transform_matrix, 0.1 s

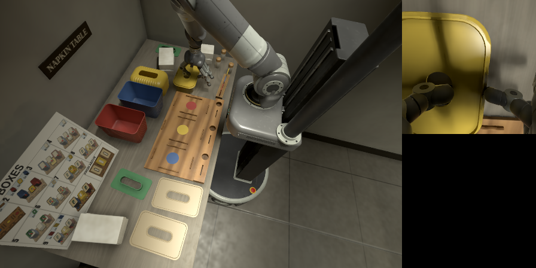R 404 -237 59, 0 0 -100, -100 -2 0, 40, tips 0 -32 158, 30 104 173, 0 31 160, -30 100 175. Base. Camera 204 553 836, 7 -48 -88, -96 -26 7
matrix: 0.022 -1.000 -0.001 0.404 -1.000 -0.022 -0.003 -0.237 0.002 0.001 -1.000 0.059; gripper: 0.040; thumb: 0.000 -0.032 0.158; index: 0.030 0.104 0.173; middle: 0.000 0.031 0.160; ring: -0.030 0.100 0.175
base: 0.000 0.000 0.000

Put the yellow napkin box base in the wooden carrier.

matrix: 0.153 -0.988 -0.001 0.392 -0.988 -0.153 -0.003 -0.212 0.002 0.001 -1.000 0.068; gripper: 0.025; thumb: 0.000 -0.028 0.156; index: 0.030 0.108 0.170; middle: 0.000 0.023 0.158
